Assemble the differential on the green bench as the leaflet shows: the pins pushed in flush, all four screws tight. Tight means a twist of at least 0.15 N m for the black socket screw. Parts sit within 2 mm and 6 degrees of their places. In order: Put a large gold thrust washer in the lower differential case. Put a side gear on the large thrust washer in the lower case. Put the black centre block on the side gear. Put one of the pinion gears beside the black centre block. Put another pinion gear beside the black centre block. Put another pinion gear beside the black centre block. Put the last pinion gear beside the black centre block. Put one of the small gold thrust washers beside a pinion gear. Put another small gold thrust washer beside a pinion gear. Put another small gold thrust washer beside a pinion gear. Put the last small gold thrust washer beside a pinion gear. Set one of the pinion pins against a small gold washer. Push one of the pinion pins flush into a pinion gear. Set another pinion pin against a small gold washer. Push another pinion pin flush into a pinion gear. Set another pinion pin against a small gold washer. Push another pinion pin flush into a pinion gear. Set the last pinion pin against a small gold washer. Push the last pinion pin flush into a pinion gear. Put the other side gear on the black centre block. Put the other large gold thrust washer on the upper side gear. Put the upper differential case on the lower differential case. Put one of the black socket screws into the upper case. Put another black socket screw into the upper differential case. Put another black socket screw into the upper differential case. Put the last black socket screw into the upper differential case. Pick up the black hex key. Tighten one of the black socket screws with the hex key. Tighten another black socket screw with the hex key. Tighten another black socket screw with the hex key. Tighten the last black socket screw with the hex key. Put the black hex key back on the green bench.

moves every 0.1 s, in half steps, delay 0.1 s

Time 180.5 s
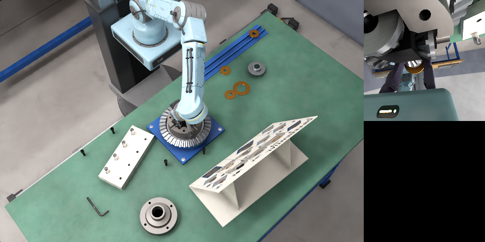C560 R475838449463583542425500434044e492769505

R500504500504500504500
hold
R500502500502500502500
hold
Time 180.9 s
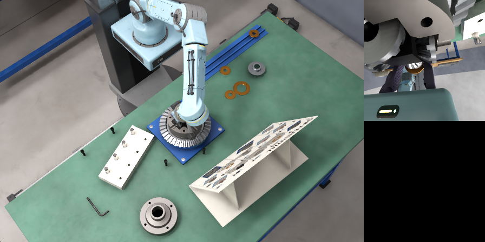C560 R475839449461581543425500434044e492771504

hold
R500500500
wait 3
R500500500500500500514
R500498500500500500505
R498496500
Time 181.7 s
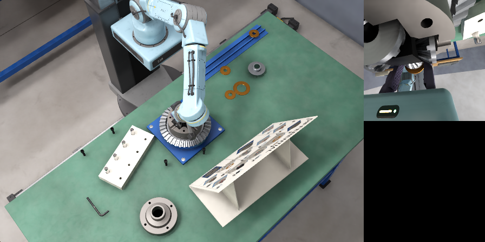C560 R475839449461581544425500434047e492771504

hold
hold
hold
hold
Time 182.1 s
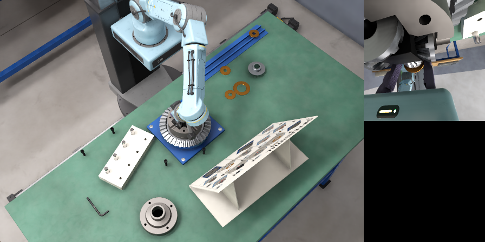C560 R475838449461581544425500434050e492771504

R500500498500500500506
hold
hold
R500500502500500500497
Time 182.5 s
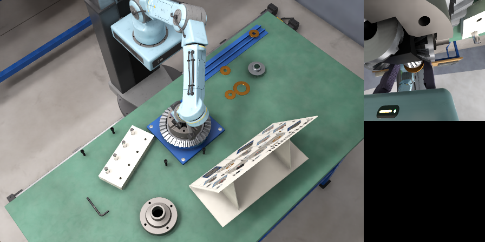C560 R475838449461581544425500434056e492771504

hold
hold
hold
hold
R500492498
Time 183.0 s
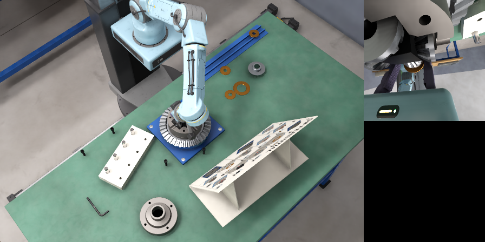C560 R475838449461581544425500434053e492771504

R500482498
R498476500498500498500
R498472500496500496497
R500478502489500489500
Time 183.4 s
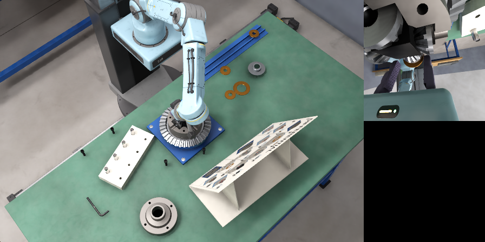C560 R475835449462582543425500434053e491769505

R504488502481500483497
R506494504477500480500
R506496504475500478500
R506496504475500478500
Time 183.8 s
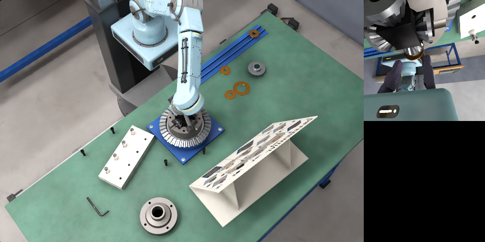C560 R475832449471590533425500434047e489761510

R506494504475500478495
R506496504477500478500
R504494504477500480500
R504496502479500483500
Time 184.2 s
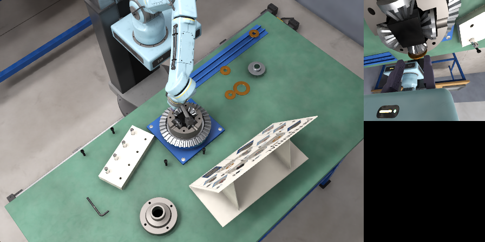C560 R476831450487598515425500434042e485751519

R504496504483500485500
R502498502487500487500
R502498500491500491503
R500498500494500496500
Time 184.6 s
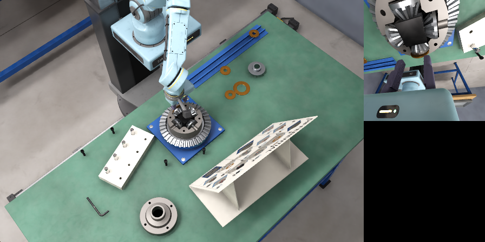C560 R477830451499600501425500434042e481745525

R500500500498500498496
hold
hold
hold
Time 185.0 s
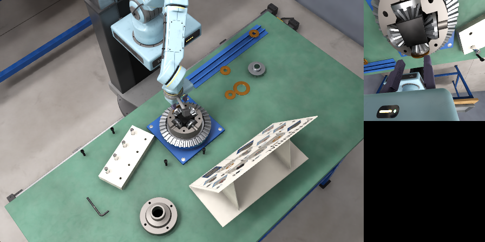C560 R477830451500600499425500434041e480745525

hold
hold
R502502504500500500488
R501506510500500500470
R503506516
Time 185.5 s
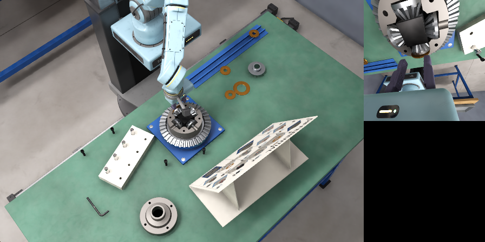C560 R477830451500600499425500434032e480744525

R503506516500500500474
R503504514
R503502510
R502502506
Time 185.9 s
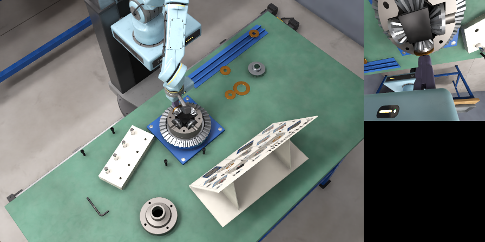C560 R478832455500600499425500434000e481743528

hold
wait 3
R500502500
R500504500
R500506500
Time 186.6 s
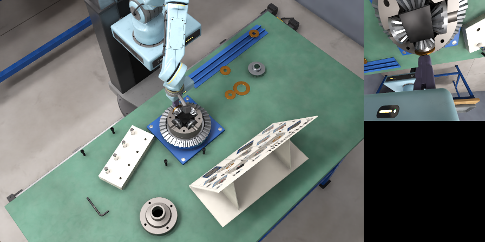C560 R478832455500600499425500434000e481743528

hold
R498502500
R498502500
R500504500
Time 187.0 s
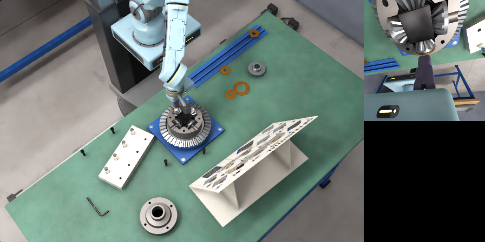C560 R478833455500600499425500434000e481743527

R502504500
hold
R500502500
R500504500
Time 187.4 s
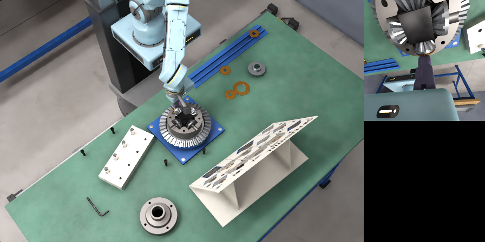C560 R478833455500600499425500434000e481744527

hold
R500502500
R498502500
R498504500
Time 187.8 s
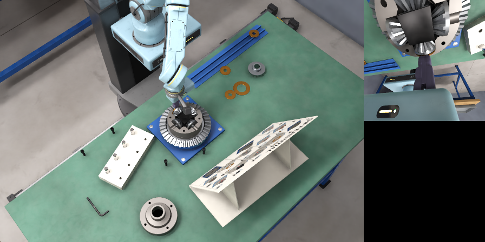C560 R478834455500600499425500434000e481744527

hold
hold
R500504500
R500506500
hold
hold
R500508500
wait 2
R500500500
hold
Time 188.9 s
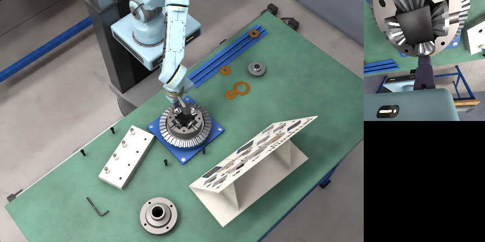C560 R478834455500600499425500434000e481744527

hold
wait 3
R500492500500498500514
R500484500500496500510
R500476502500494500500
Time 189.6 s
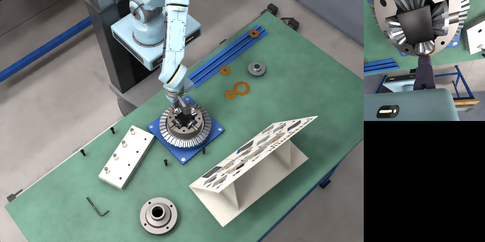C560 R478833455500600499426500433006e481743527

R500470504500492500521
R504466504500490500500
R508466505500488500512
R512476507500486498500
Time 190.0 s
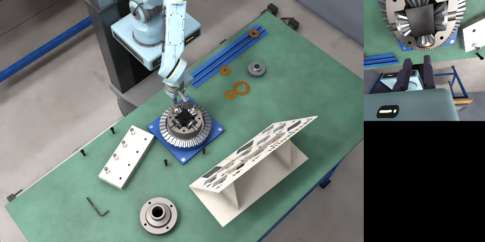C560 R478826456500600499431500428031e479741531

R513484509500482496500
R515492513502478494500
R517500515502474494504
R517502517500472494500
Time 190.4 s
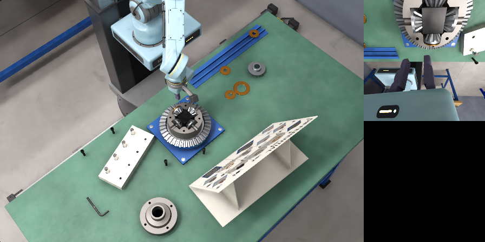C560 R482824459504600501444503417035e476739533

R519500519501470492500
R521500519501470492500
R523502520500470494503
R521502519500470494500
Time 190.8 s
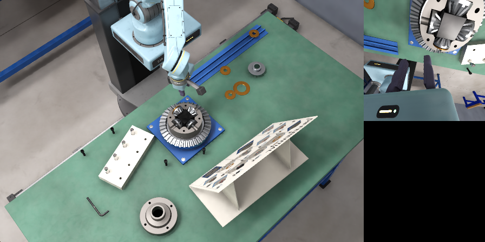C560 R486824463509600502465505407038e474737535

R519500519501470492500
R521502519501470492500
R521502519501470492504
R521500519501468492500
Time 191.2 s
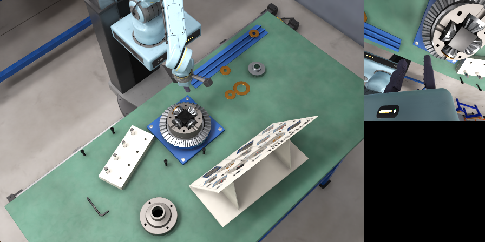C560 R491824467514599505488507401042e472736536

R521500519501468492500
R521500521503470492500
R521502519503470492504
R521502519500470494500
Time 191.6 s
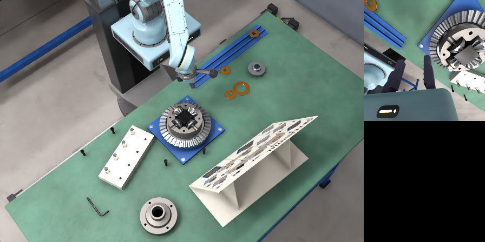C560 R495824471518598509509508401044e470735536

R519502519500470494500
R517502519501470492500
R517502517501470492503
R519500519501470492500
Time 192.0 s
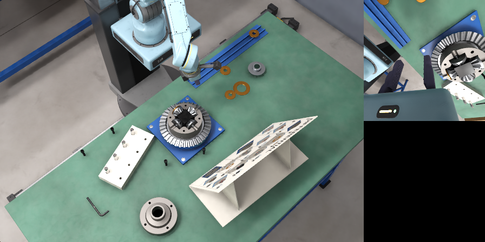C560 R499825476521597514535507407049e469735537

R521500521501470492500
R521502521501468492500
R519502521500468494504
R519502521500470494500
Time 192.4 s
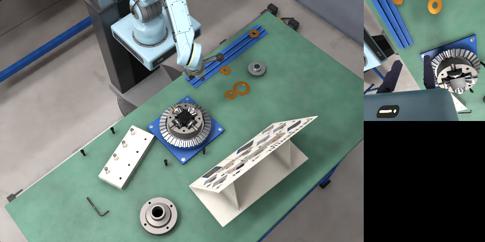C560 R504825480522596520557504418053e469735537

R519502521503470492500
R521502521503470492500
R521502521502470494500
R518504523504470494500
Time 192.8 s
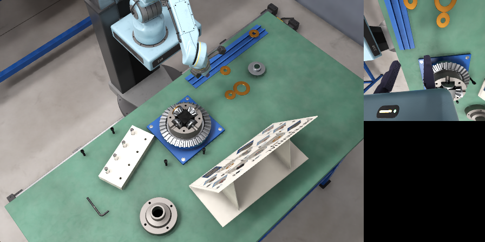C560 R508825485522594525573502431053e469735536

R518508525508470497505
R516508525510470499500
R518508525512472499500
R516508525514472499497
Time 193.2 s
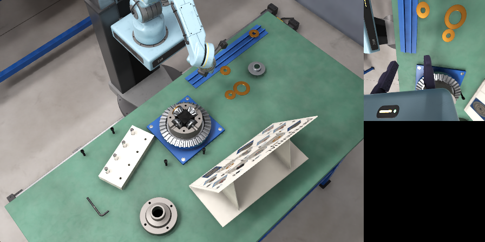C560 R512827491516591537588504452058e472737533

R516508525514472499500
R518508525514472499500
R518510525512470499500
R518510525512470499500
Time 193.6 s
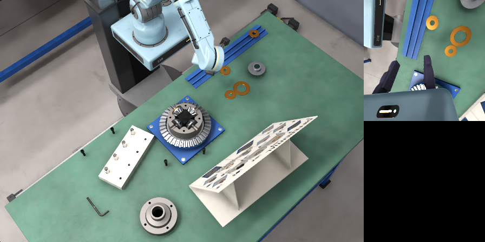C560 R516829496507587549596507473055e475740529

R516508523514472501500
R516508523514472501500
R518508523512472499500
R516508525512472499500
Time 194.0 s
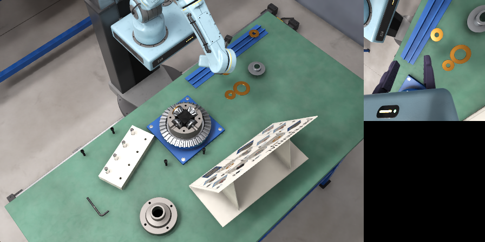C560 R520831502495581558600509496055e480744525

R516508525514472499500
R516508525514472499500
R516506525514472501500
R516506523512472501500
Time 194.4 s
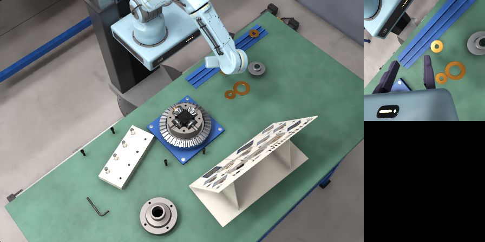C560 R523832507482575564598508518055e484748522

R517508521512472499500
R517508521514470499500
R519510521514470499500
R519512521514472499500
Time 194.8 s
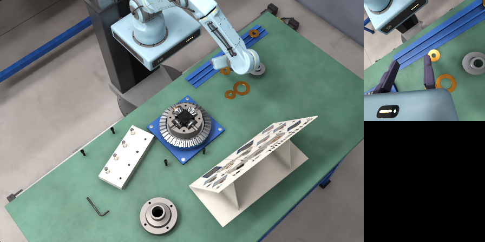C560 R527834512468569565591504541055e490753520

R515514521514474501500
R514526523514474505500
R516536525516474507500
R516546523517478509500
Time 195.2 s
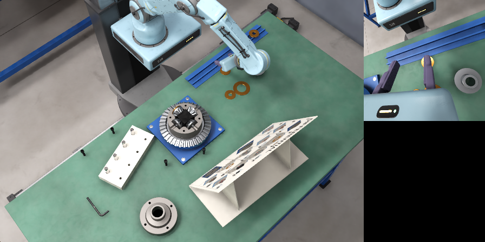C560 R531839517453560565581501558055e497761517

R517554519515482511500
R511554515509488509500
R505550508504494504500
R500544504
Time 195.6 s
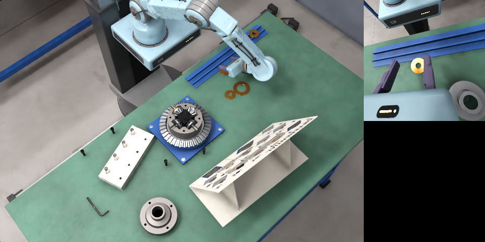C560 R533850520444552564575500566055e504770514

R500538500
R500528500
R498520498
R498512498
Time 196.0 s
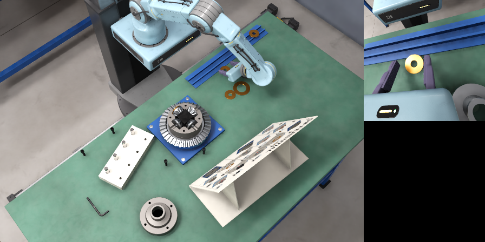C560 R533857520443552564575500566055e507775513

R500504500
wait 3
R500500500
R498502500
R498504500
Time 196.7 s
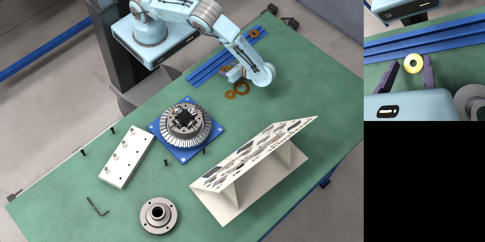C560 R533858520443552564575500566055e508776512

R498506498
R498506498
hold
R500502500
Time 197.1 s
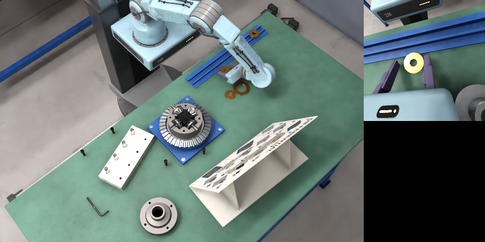C560 R533859520443552564575500566055e508777512

R500504500
R500506500
hold
R500502500
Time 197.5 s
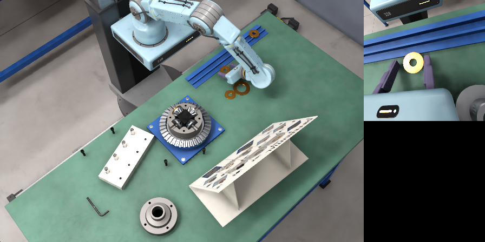C560 R533860520443552564575500566055e508777512

R498502500
R498504500
hold
R500502500
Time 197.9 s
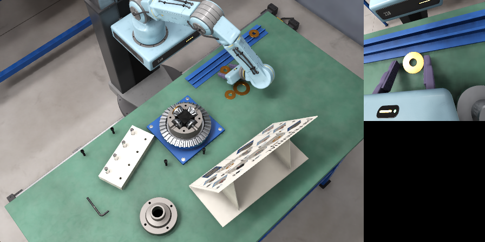C560 R532861520443552564575500566055e508778512

R500500500
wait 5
R500500500500500500495
hold
hold
hold
R500500500500500500496
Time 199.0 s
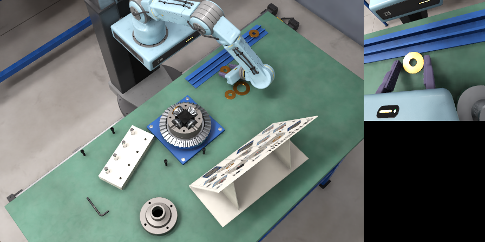C560 R532861520443552564575500566050e508778512

hold
R500500500500500500495
hold
R500500500500500500493
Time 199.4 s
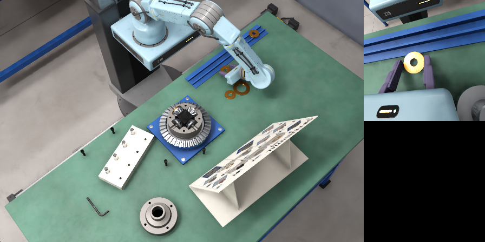C560 R532861520443552564575500566045e508778512

R500500500502500500504
hold
R500500500500500500500
hold
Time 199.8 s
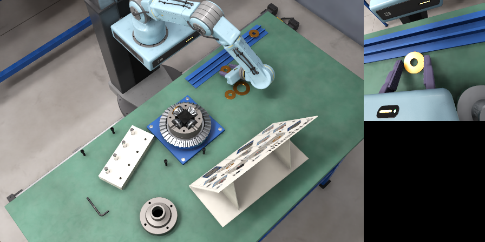C560 R532861520443552564575500566045e508778511

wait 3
R502496500
R502490500
R500486500
R500484500
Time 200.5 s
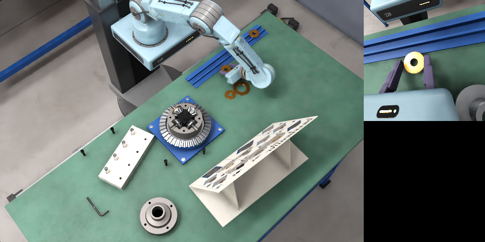C560 R533859520443552564575500566045e508777512

R500482500
R500484500
R500488500
R500492500
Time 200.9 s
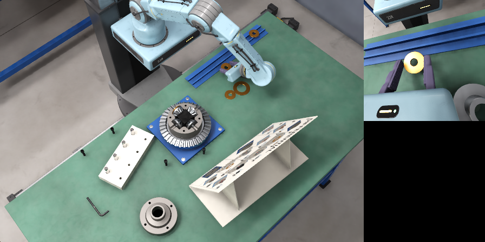C560 R533855520443552564575500566045e507775513

hold
R500498500
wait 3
R496496496498500498500
R495492490496500496500
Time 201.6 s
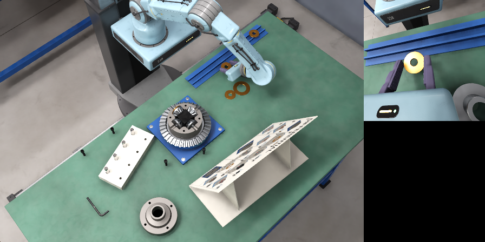C560 R533855520443552564575500566045e506774513

R493486485492500493500
R493482483490500493500
R493478479489500491500
R494478474489500489500
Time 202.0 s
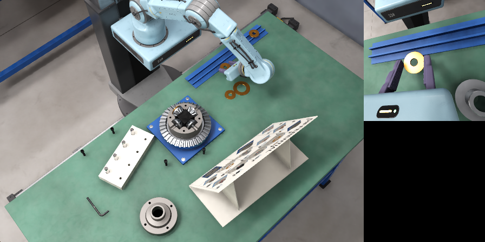C560 R531851516446558561575500566045e502768514

R490474471487500487500
R488468467483500485500
R485466463481500485500
R485464461481500485500
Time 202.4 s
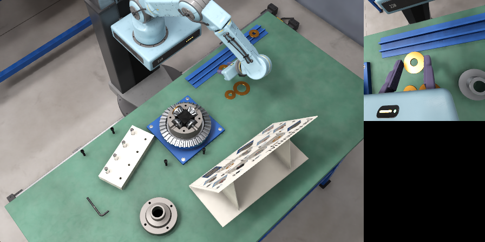C560 R529845510453570553575500566045e496760517

R483462461481500485500
R481462459481500483500
R481466457481500483500
R481470455481500485500
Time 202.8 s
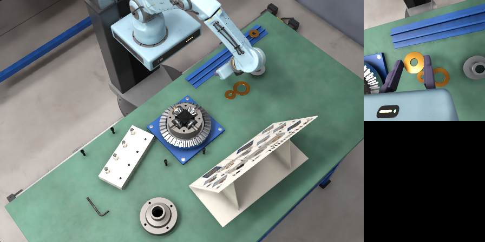C560 R525838502461581544575500566045e489753520

R483476453483500485500
R482478449483500483500
R482482449481500483500
R482484449481500485500
